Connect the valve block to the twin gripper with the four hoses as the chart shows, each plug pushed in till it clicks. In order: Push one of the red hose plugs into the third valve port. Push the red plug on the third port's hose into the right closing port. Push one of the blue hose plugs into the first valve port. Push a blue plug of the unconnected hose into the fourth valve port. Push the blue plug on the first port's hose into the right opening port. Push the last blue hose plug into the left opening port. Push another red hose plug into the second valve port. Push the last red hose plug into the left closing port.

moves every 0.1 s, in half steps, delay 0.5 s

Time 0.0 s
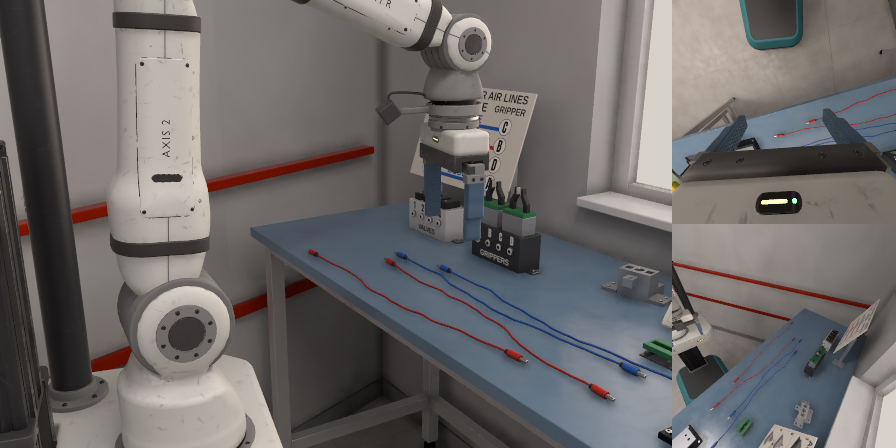C516 R537570478500600500471500596110e457484441

hold
B500500502
B501500509
B503500519
B505500533
R499500503 B506500545
B508501558
B510501570
B512501581
R502502504 B511501592
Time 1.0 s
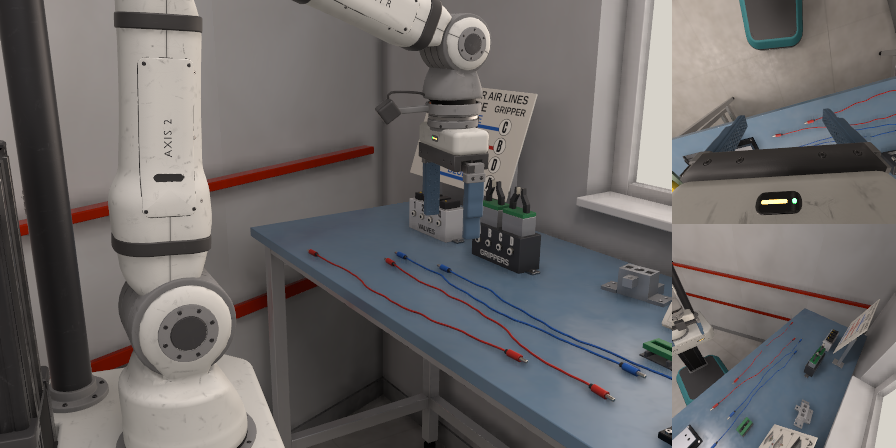C516 R537570480500600500470500595110e457484441

B512502602
B514504609
B515504611
R500500500500498500500 B514503615
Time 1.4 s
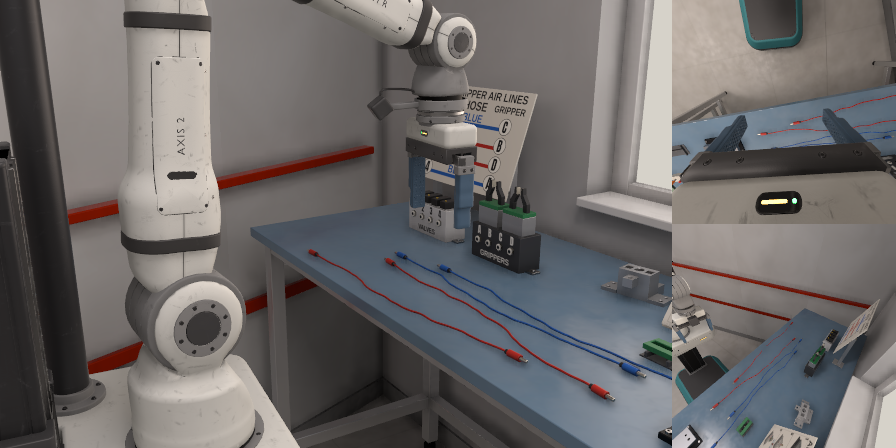C516 R534570491500600500460500592110e459484444

B515506615
B516509612
B513506607
B514507606
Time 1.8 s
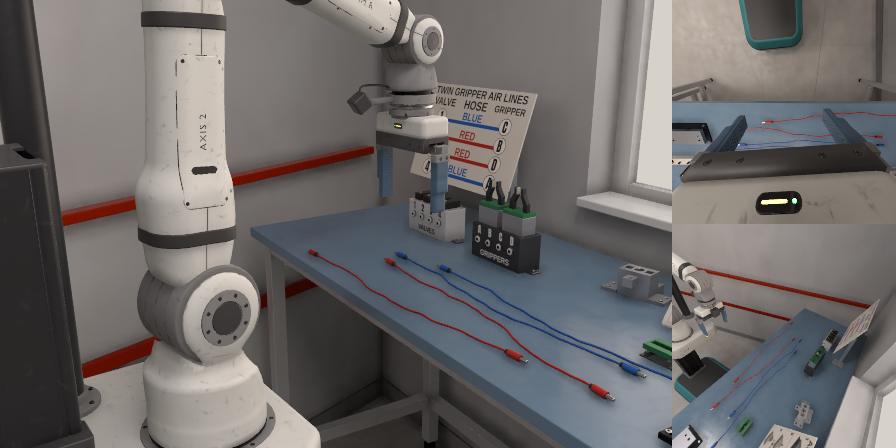C516 R525571512500600500442500581110e462484449

B517513593
B513508581
B511506579
B513512569
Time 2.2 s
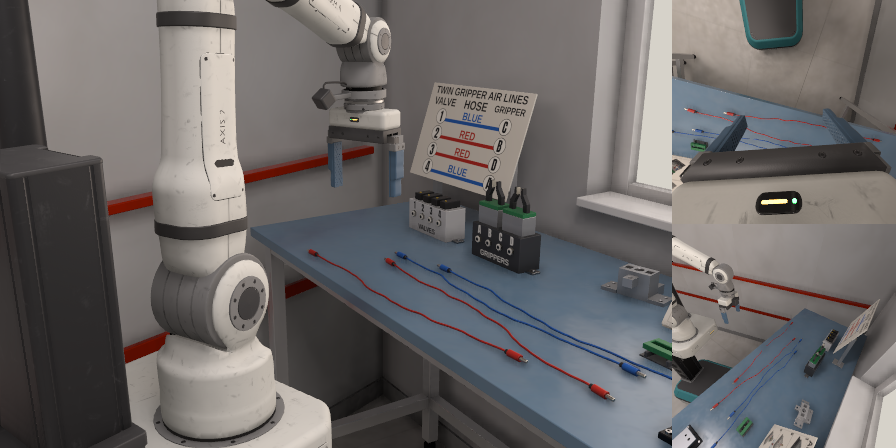C516 R508571534500600499422501562110e464484456

B511512559
R503502501 B509509553
B510511548
R496502506500502500500 B509513535
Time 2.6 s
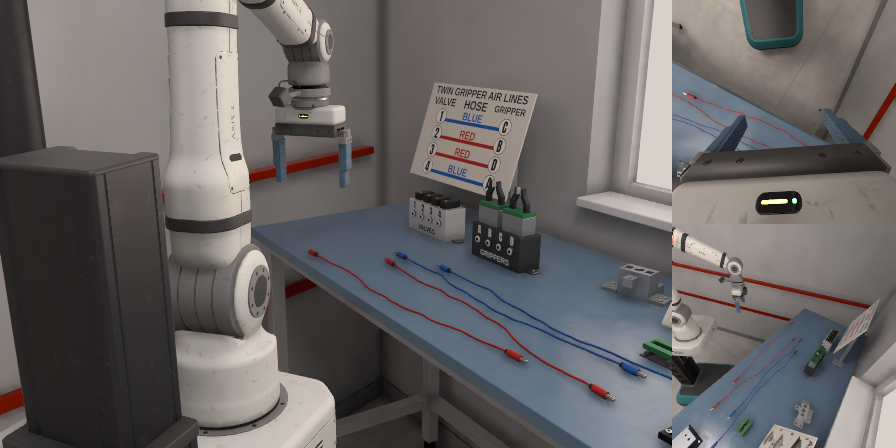C516 R487571548500600500408500540110e464484463

B506510525
B504511519
hold
R498502505 B505512505
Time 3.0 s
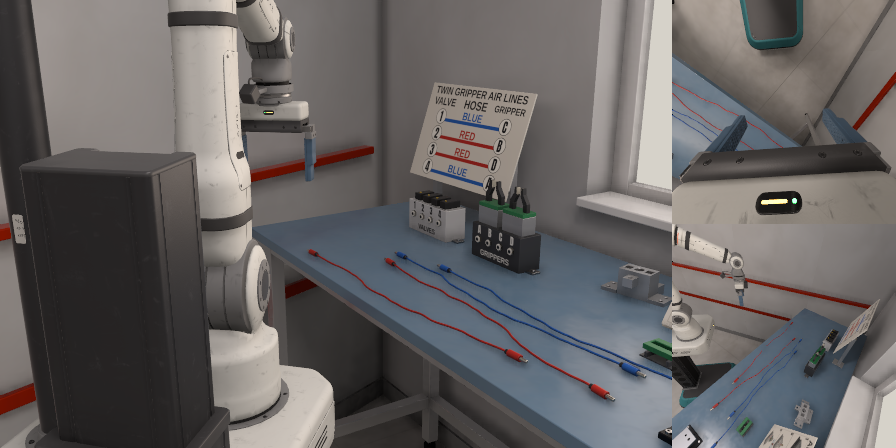C516 R472570554500600501403500524110e462484467

B512512504
R503500501 B522512498
B531510488
B538509484
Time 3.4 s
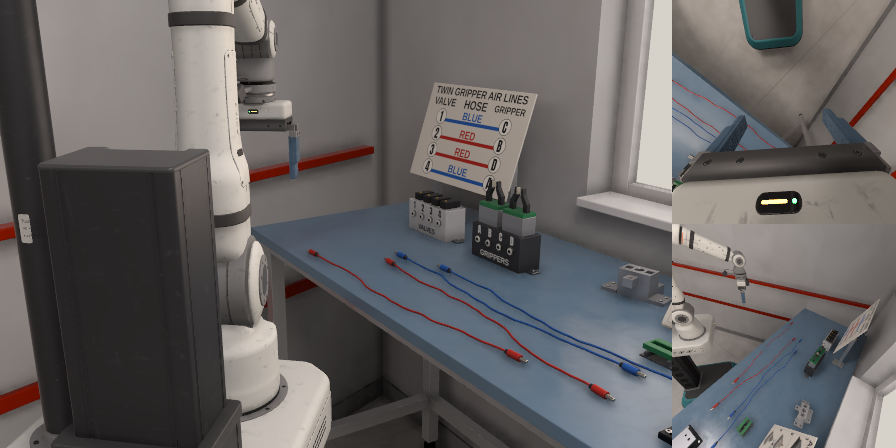C516 R465570558500600501402500519110e461484470

B544508482
B549507482
B552507481
B554506481
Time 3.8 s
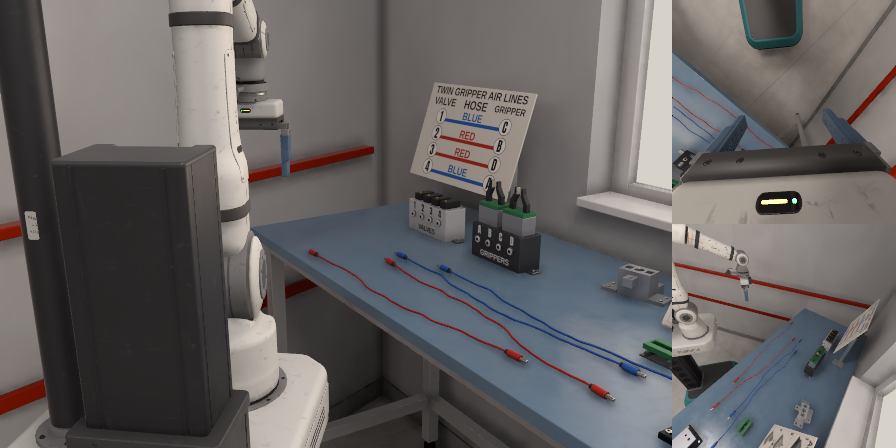C516 R462570565500600501401500516110e461484475

B553505481
B550505481
B546504481
B540504481
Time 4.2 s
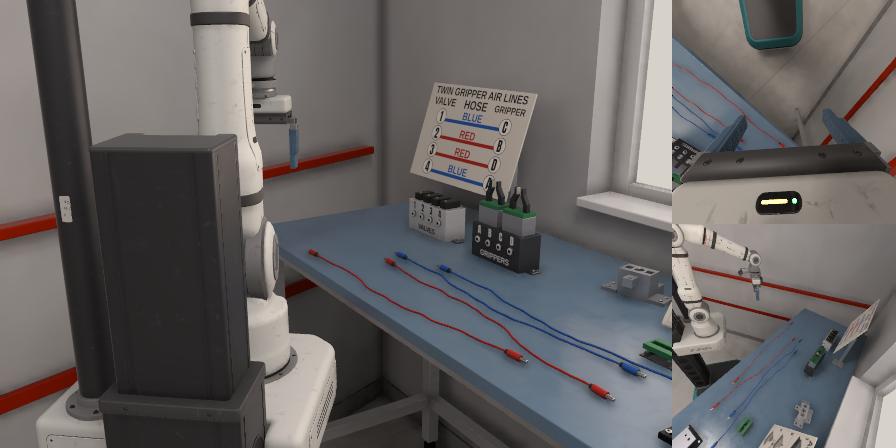C516 R465570583500600500401500515110e464484492

B532503481
B524503480
R500498496 B514503480
hold
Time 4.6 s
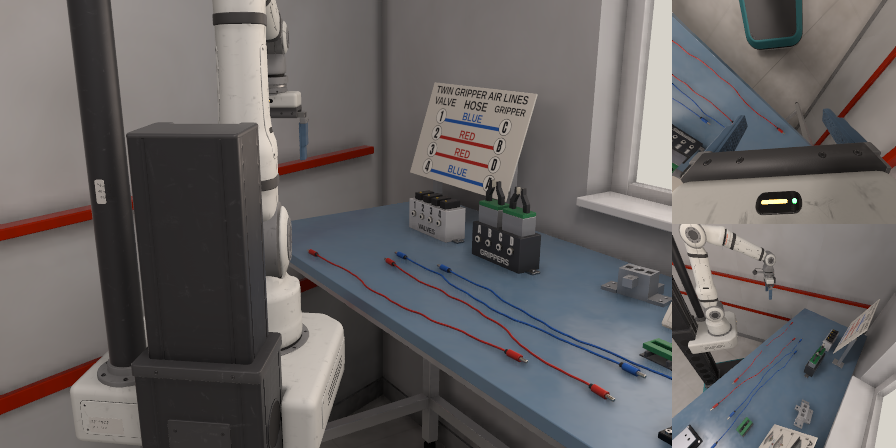C516 R468571604500600500401500515110e467484513

hold
hold
hold
hold
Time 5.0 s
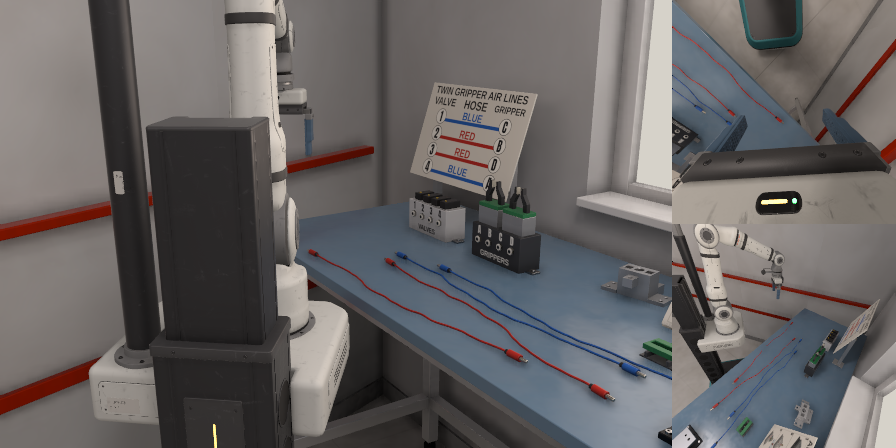C516 R470571615500600500401500515110e469484526

hold
hold
R517512504502496499460 B500500500
R536528509504490498460
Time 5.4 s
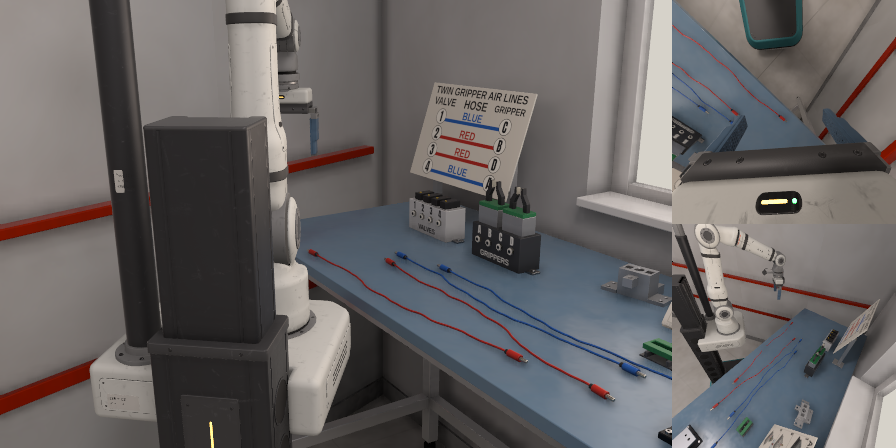C516 R473570616500600500402500518110e470484528

R563550515506482500460
R579566519511478500460
R592576523513474499460
R597580525513472499460
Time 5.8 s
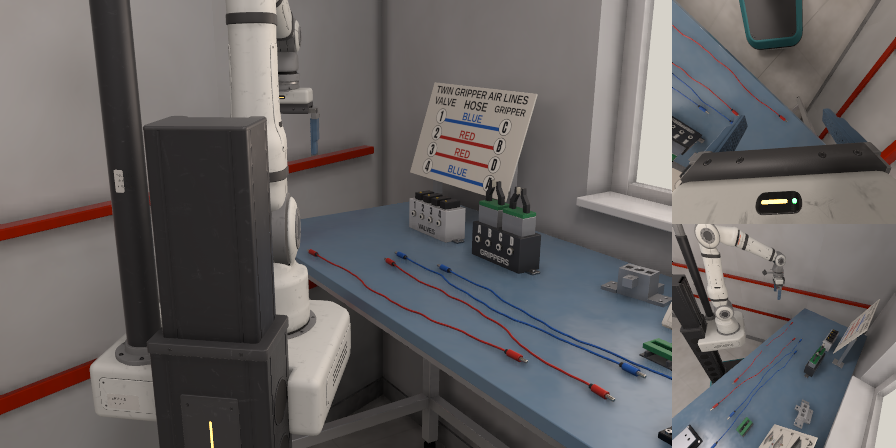C516 R473571616500600500402500518110e470484528

R599580524513470499460
R601582523513470499460
R598582522513470501465
R596584523513472501500
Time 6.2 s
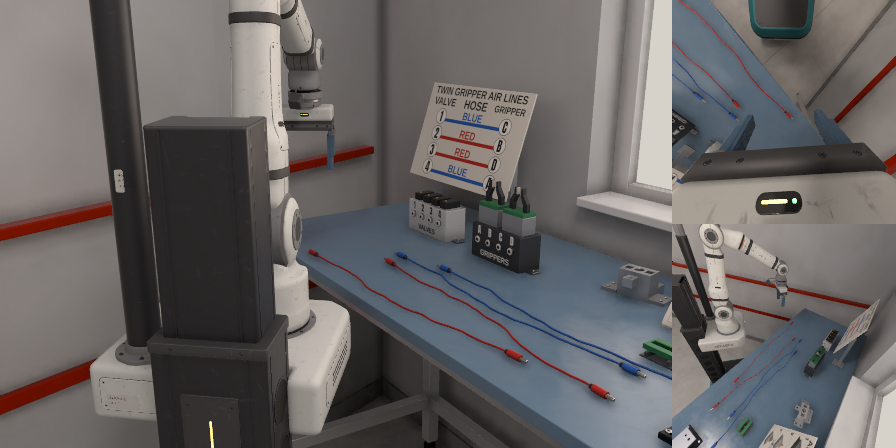C516 R484579619500600505400499508086e471484532

R592586523513472501500
R586588521513472501500
R570586517512476502500
R553578513509480501500
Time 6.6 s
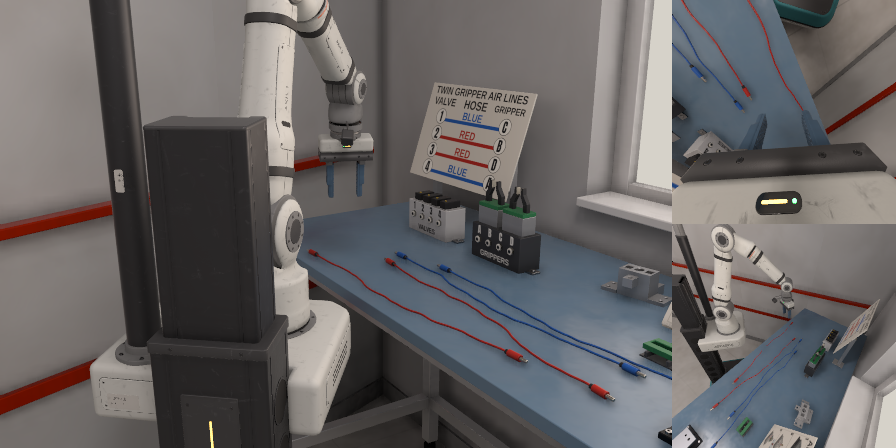C516 R505598624497599514401499485046e478486544

R529556507506488500500
R512532502502494499500
R502512499
hold
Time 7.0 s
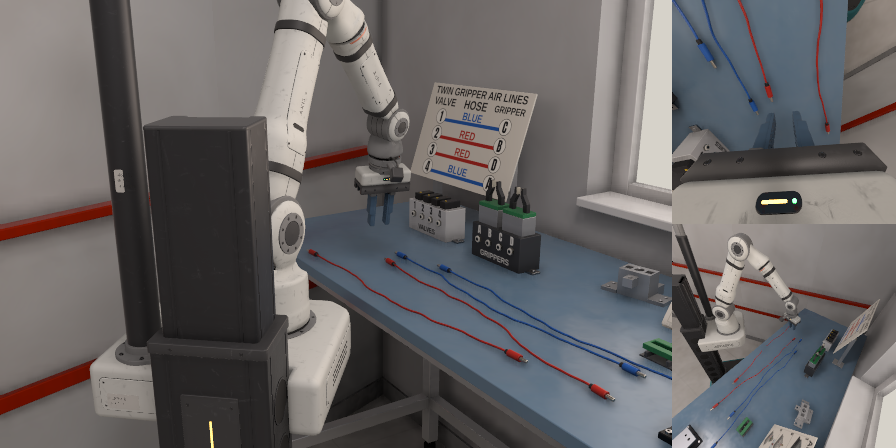C516 R523615629491597521406499466024e491493558

hold
hold
hold
R500502500
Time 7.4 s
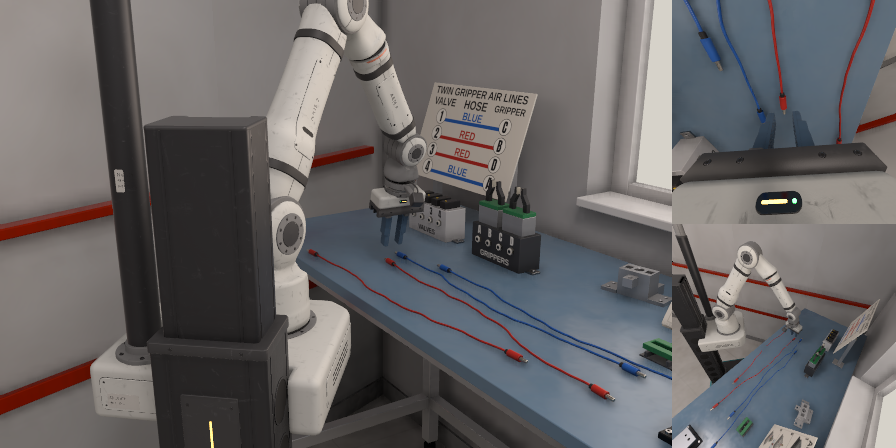C516 R528625630489597523409500458024e500499566

R500506500
R500510500
R502510499
R502510499
R501510497
R501512497
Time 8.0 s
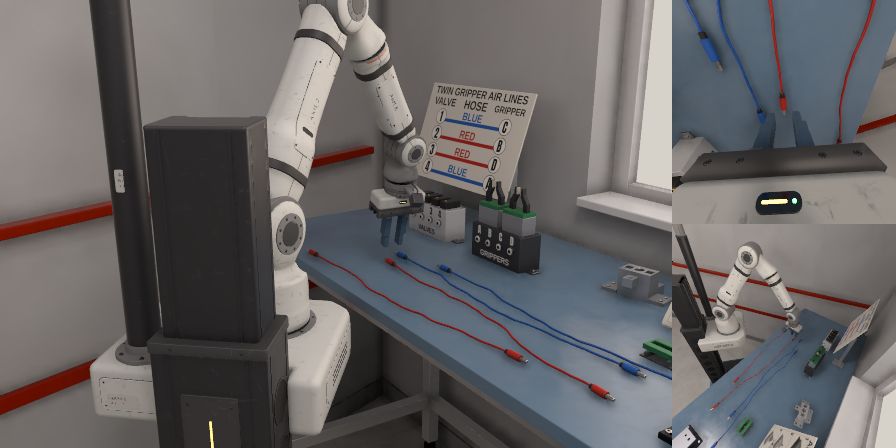C516 R528625630489597523409500459024e500499567

R502510499
R502510499
R500510500
R499512498
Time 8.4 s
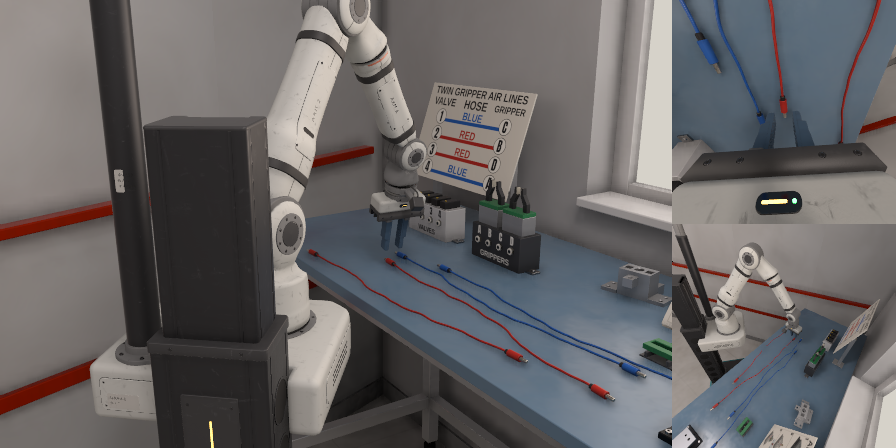C516 R529627630489597523409500459024e501500568

R500510500
R502510499
R502510499
R500510500
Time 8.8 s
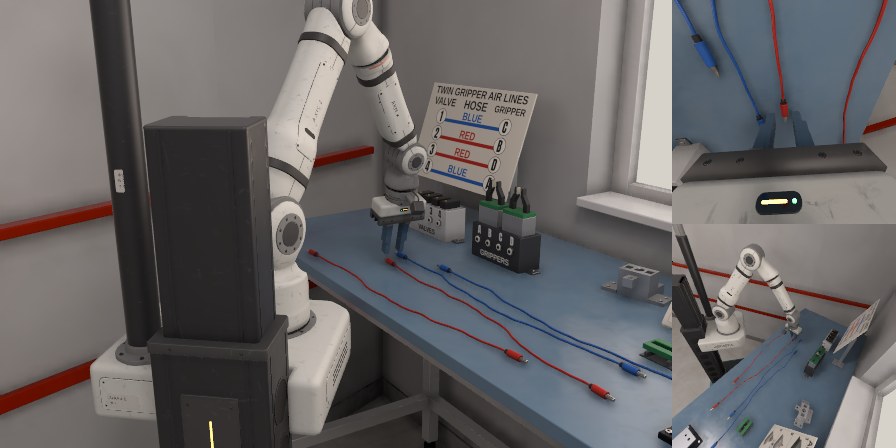C516 R529629630489597523409500459024e502501569

R500510500
R500510500
R500512500
R500512500
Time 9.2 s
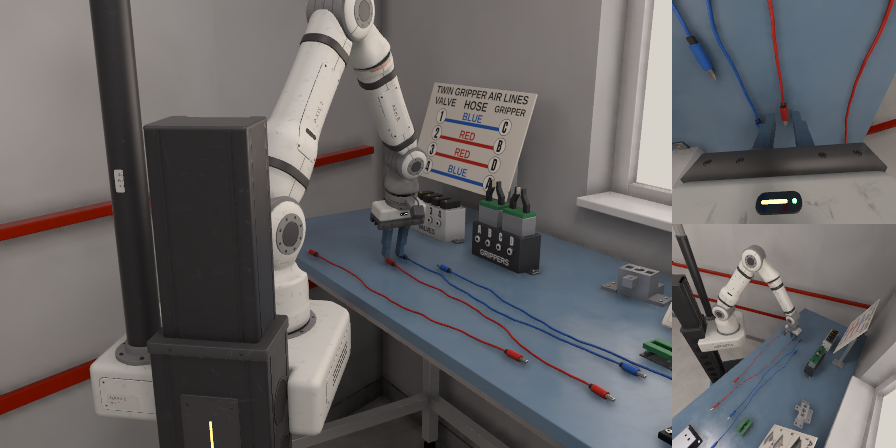C516 R529632630489597523409500459024e503502570

R499510498
R499508498
R500508500
R500508500
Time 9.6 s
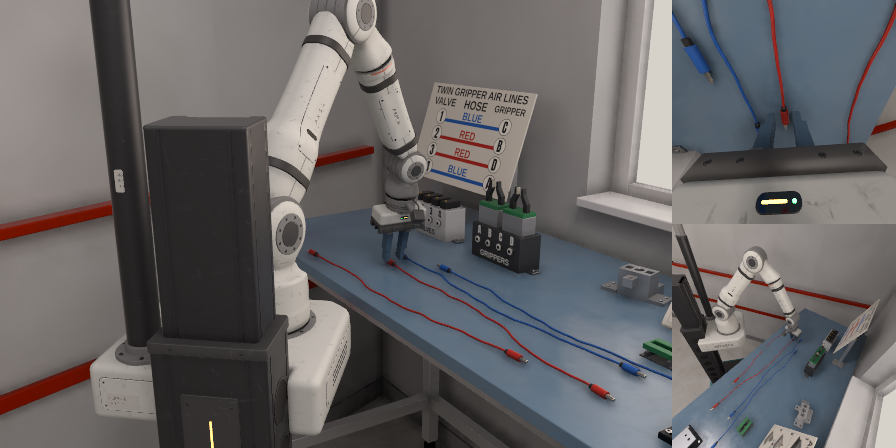C516 R529634630489597523409500459024e504503571

R500508500
R500506500
R500500500
hold
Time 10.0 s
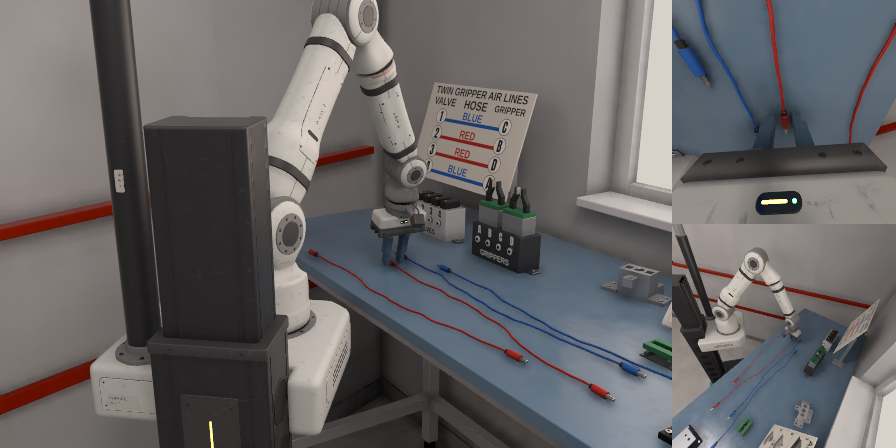C516 R529636630489597523409500459024e505504573

hold
hold
hold
hold
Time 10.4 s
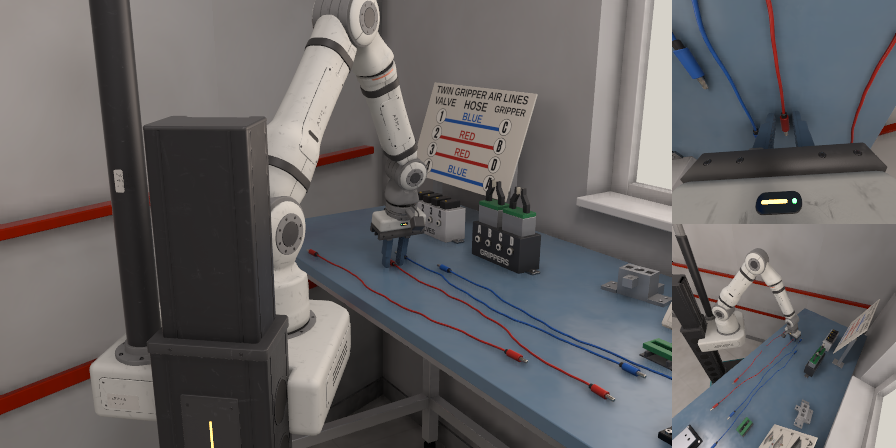C516 R529637630489597523409500459024e505505573

R498500501
R499500503500500500476
hold
hold
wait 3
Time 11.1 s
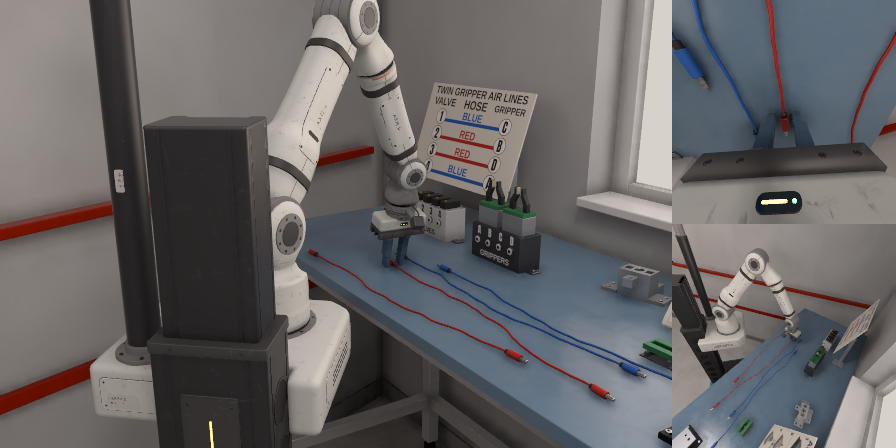C516 R529637630489597523409500459024e505505573

R498496501
R500482500
R501464502500504500500
R504448509500520500500
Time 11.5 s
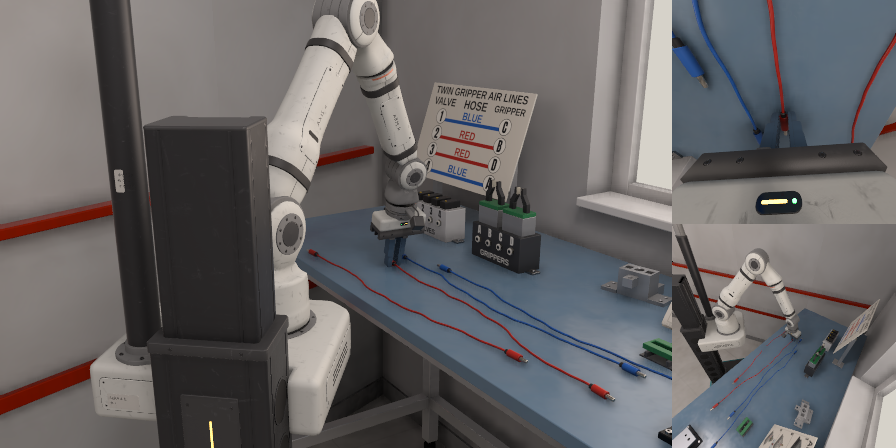C516 R529637630489597523409500459011e505505573

R505442524502540499500
R508446544500556500500
R511454563500564500500
R516468576500568500500
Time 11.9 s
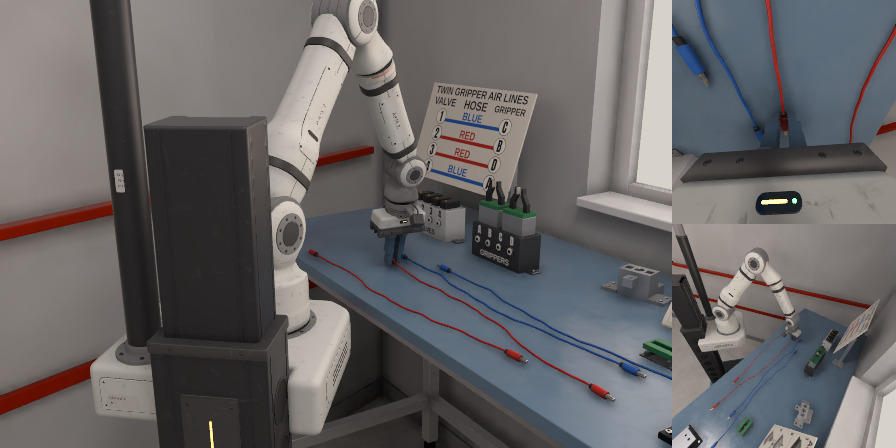C516 R529635630489597523409500459011e505504573

R516482580503568501500
R516492580503570501500
R516498580500570500500
R517500582500570500500
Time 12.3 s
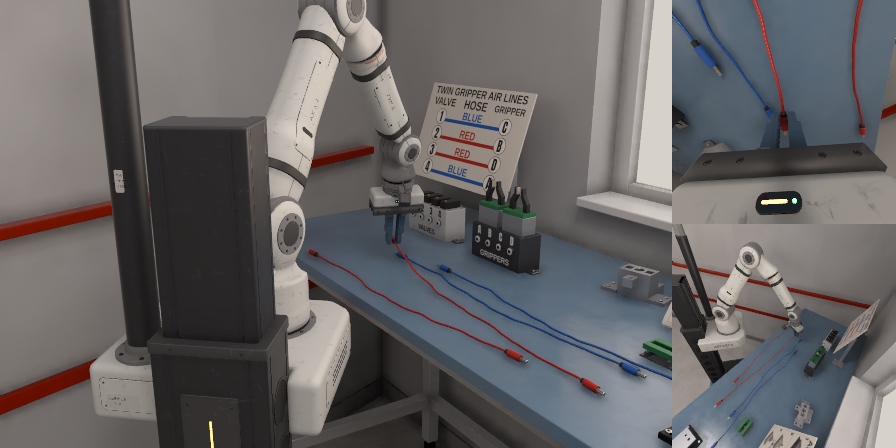C516 R530625635495597525402500481011e499500569

R520504580500568500500
R526510574502568499500
R531516569502566499500
R537524558502556499500
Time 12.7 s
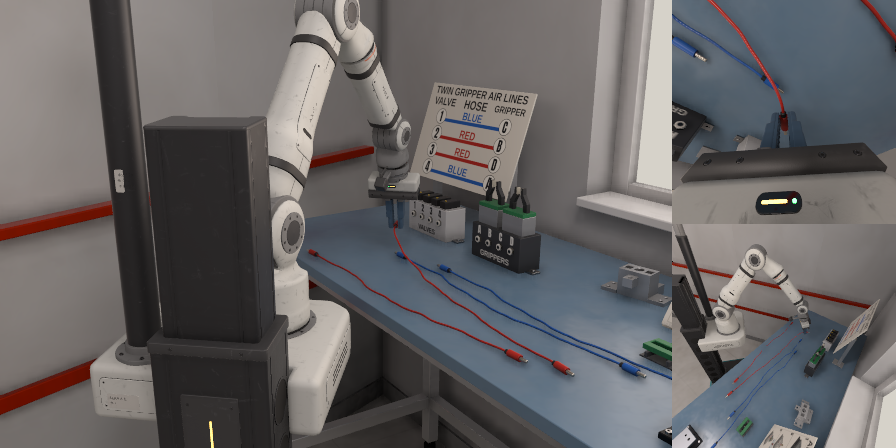C516 R533621652508597524406500534011e497502575

R541528548500544500500
R536526529500526500500
R524516516
R510506504
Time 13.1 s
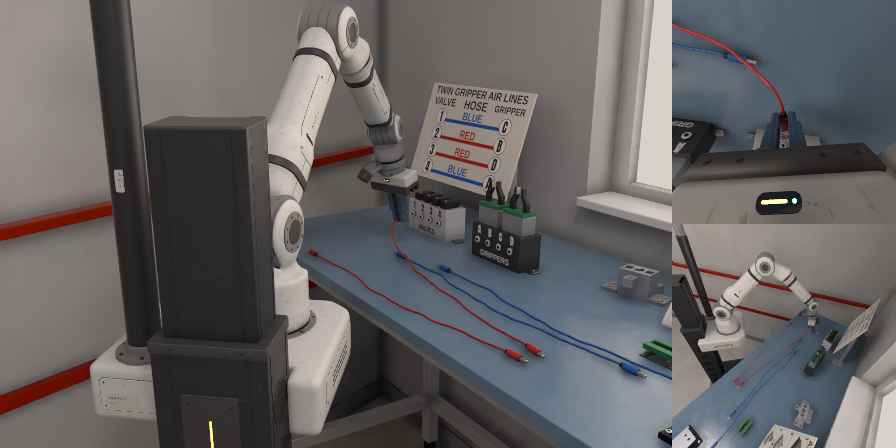C516 R538622668519597517432500573011e497511586

R503500501
hold
hold
hold
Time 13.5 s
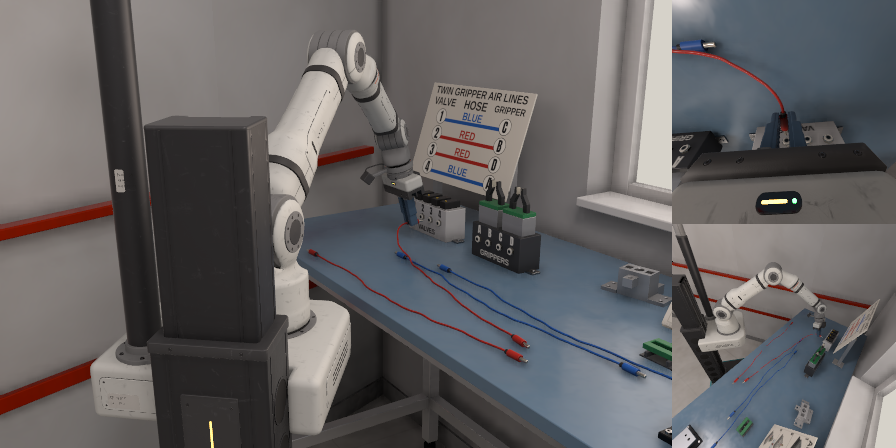C516 R545627676523597511453500588011e501522596

R503498501
R505498502500498500500
R508500503
R508500503500498500500
R508500503
R508498503502498499500
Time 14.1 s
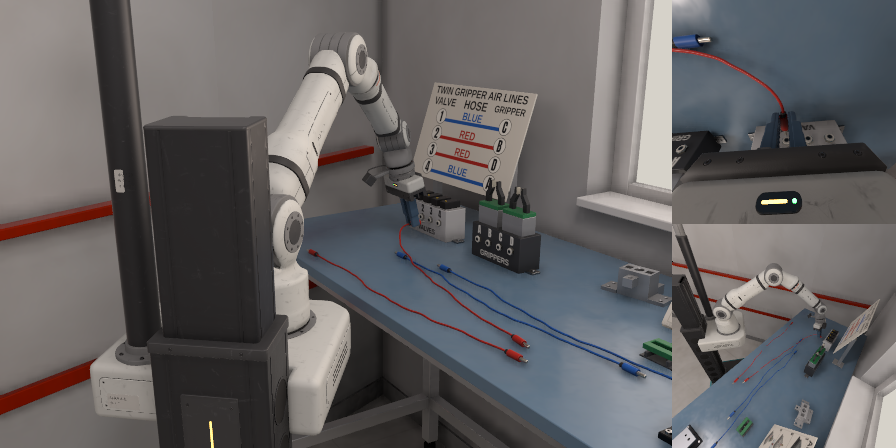C516 R546627677523597512453500588011e502523597

R508500503
R508500503
R508500503
R508498503
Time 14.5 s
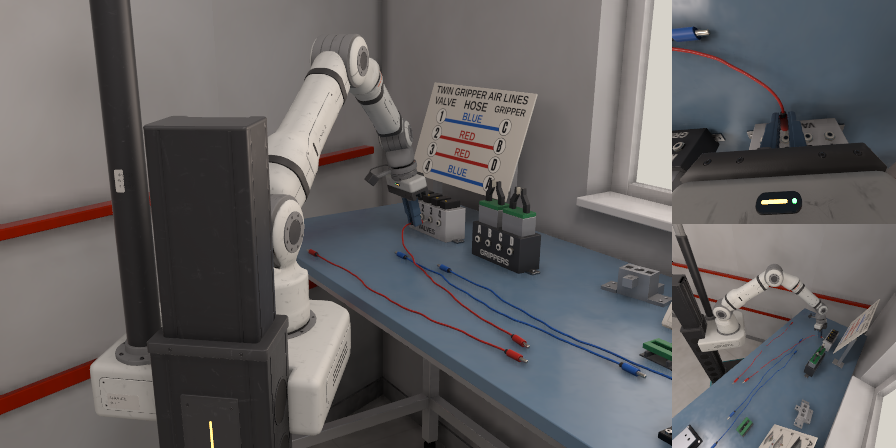C516 R547627677523597512452500588011e502524597

R506498504
R509500505
R509500505
R509500507500500500500
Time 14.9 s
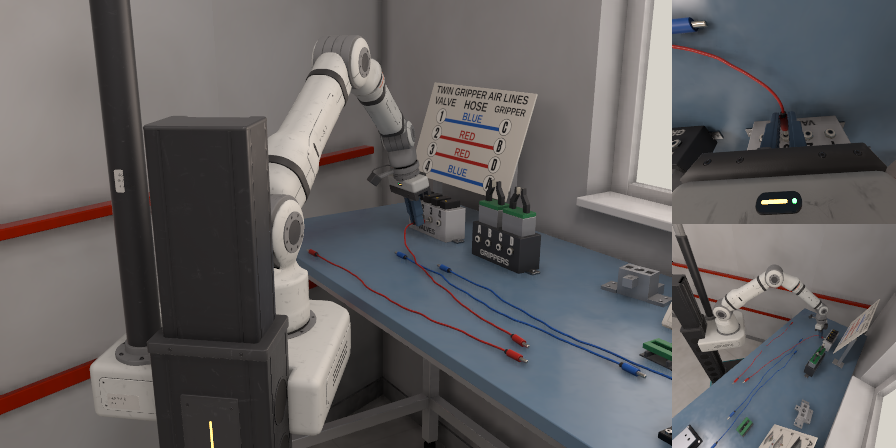C516 R549627678523597513451500587011e503525597

R509502507
hold
hold
R509502505
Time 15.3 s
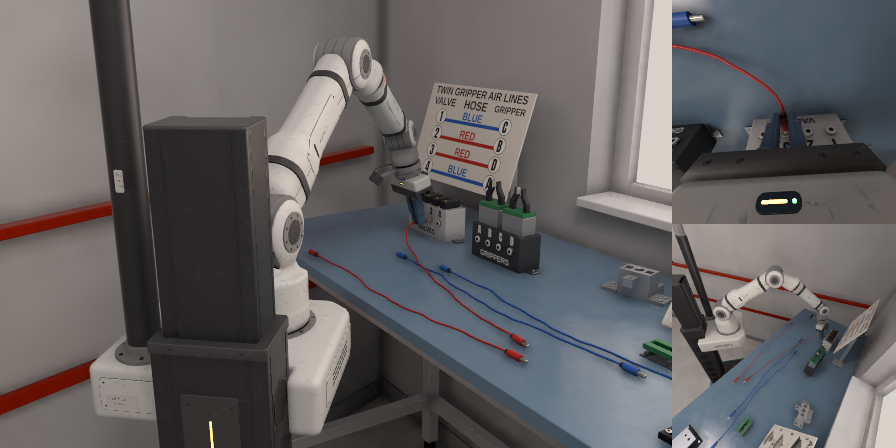C516 R550627679523597513452500587011e504525598

R512502508
R517502510
R520502511
R521502513
R517502510
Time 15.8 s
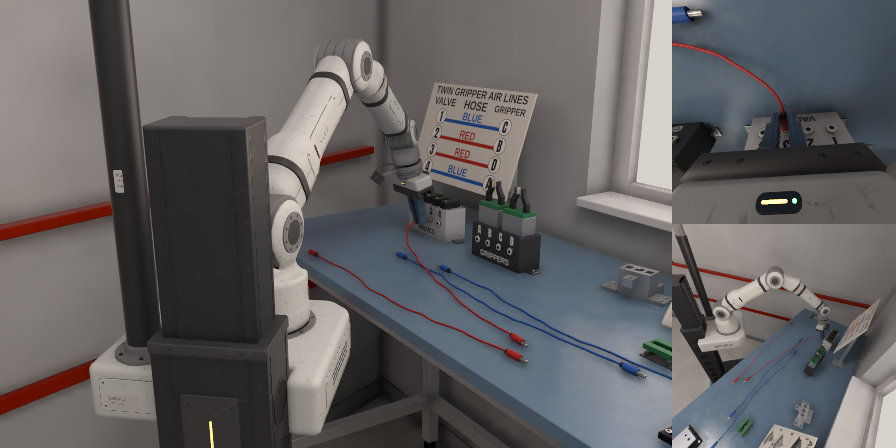C516 R551627679523597512452500588011e504526598

hold
hold
R512502508
R509502505
